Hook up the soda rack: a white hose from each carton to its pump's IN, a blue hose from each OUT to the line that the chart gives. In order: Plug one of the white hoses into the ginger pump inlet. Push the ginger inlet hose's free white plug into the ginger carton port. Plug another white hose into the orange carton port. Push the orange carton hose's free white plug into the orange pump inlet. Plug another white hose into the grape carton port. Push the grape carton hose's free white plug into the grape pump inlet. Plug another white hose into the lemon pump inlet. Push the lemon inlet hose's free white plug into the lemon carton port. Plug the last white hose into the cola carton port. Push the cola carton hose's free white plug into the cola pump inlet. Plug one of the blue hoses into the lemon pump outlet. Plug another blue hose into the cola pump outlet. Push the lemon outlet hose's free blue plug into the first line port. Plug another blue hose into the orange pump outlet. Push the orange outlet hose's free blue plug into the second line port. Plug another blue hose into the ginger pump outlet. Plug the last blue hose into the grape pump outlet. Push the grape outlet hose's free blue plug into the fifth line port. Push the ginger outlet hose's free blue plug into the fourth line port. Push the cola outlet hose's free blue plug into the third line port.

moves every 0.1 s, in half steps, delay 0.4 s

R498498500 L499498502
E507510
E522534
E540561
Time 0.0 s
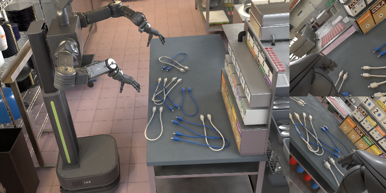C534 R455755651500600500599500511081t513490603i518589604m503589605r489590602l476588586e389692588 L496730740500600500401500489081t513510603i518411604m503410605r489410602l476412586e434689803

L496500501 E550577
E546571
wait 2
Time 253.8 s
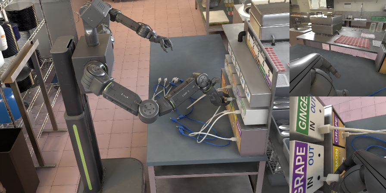C534 R582747600582536545495582443003t511529604i514552605m505537553r491536547l482535543e483729561 L517739734541576450422500437017t513481604i513440605m505463562r492466556l482467550e417682774

R504496500502508498500
R502496500500506498500
hold
hold
Rt507528487
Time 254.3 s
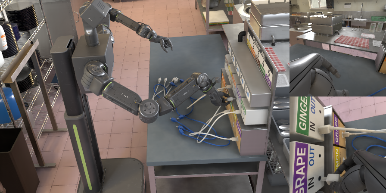C534 R583747600583535543495582443003t511529604i514552605m505537553r491536547l482535543e483729561 L517739734541576450422500437017t513481604i513440605m505463562r492466556l482467550e417682774

hold
hold
hold
R498500498t504528487
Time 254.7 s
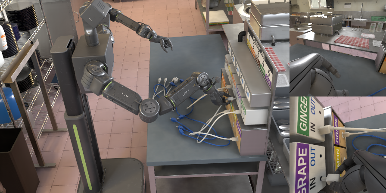C534 R584746600584535541494582443003t511529604i514552605m505537553r491536547l482535543e484729562 L517739734541576450422500437017t513481604i513440605m505463562r492466556l482467550e417682774

R498502500
R500502500
R502500500
R504500500
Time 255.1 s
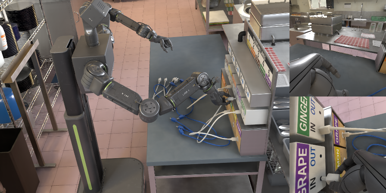C534 R584746600584535541494582443003t512529604i514552605m505537553r491536547l482535543e484729562 L517739734541576450422500437017t513481604i513440605m505463562r492466556l482467550e417682774

R504498498
R504498498
R504498498
R504500498
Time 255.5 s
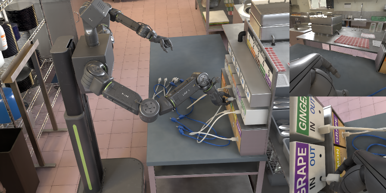C534 R584747600584535541494582443003t511529604i514552605m505537553r491536547l482535543e484729562 L517739734541576450422500437017t513481604i513440605m505463562r492466556l482467550e417682774

R504500500
R504500500
R506498499
hold
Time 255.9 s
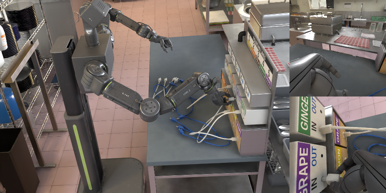C534 R585747600584535541494582443003t511529604i514552605m505537553r491536547l482535543e484728563 L517739734541576450422500437017t513481604i513440605m505463562r492466556l482467550e417682774

hold
R498500498
hold
hold
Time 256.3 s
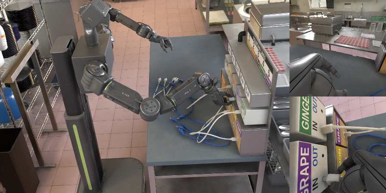C534 R586747600584535541494582443003t510529604i514552605m505537553r491536547l482535543e485728564 L516739734541576450422500437017t513481604i513440605m505463562r492466556l482467550e417682774

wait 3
R498498500
R500496500
R500494500
R502494500
R504494502
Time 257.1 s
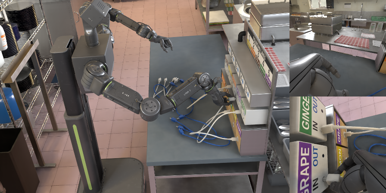C534 R586747600584535541494582443003t510529604i514552605m505537553r491536547l482535543e485728564 L516739734541576450422500437017t513481604i513440605m505463562r492466556l482467550e417682774

R506494501
R508494501
R510494501
R508494501
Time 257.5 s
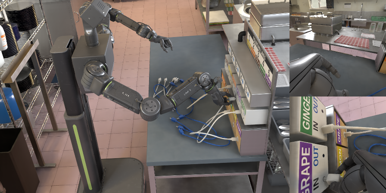C534 R586747600584535541494582443003t510529604i514552605m505537553r491536547l482535543e485728564 L516739734541576450422500437017t513481604i513440605m505463562r492466556l482467550e417682774

hold
hold
R504496502
hold
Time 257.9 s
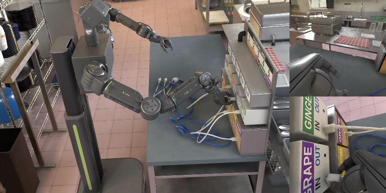C534 R587746600584535541494582443003t510529604i513552605m505537553r491536547l482535543e485728565 L516739734541576450422500437017t513481604i513440605m505463562r492466556l482467550e417682774

hold
Rt506532484i506469483
R504496502t508538477i508463476
R508494503t508539476i508462475
R512494503t509539475
R517494504i509460474
R521494504
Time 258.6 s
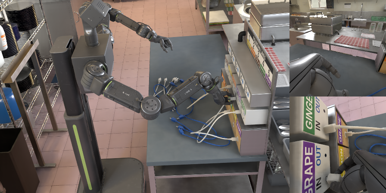C534 R587746600584535541493582443003t510530604i513552605m505537553r491536547l482535543e486727565 L516739734541576450422500437017t513481604i513440605m505463562r492466556l482467550e417682774

R525496505t509535477
R527498503t510533478
hold
hold
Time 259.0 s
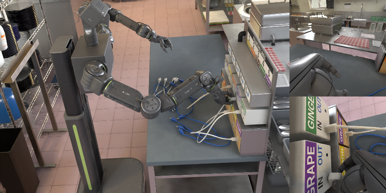C534 R588746600584535541494582443000t509534602i512556605m505537553r491536547l482535543e486727566 L516738734541576450422500437017t513481604i513440605m505463562r492466556l482467550e417682774

hold
hold
R516496502
R516494502
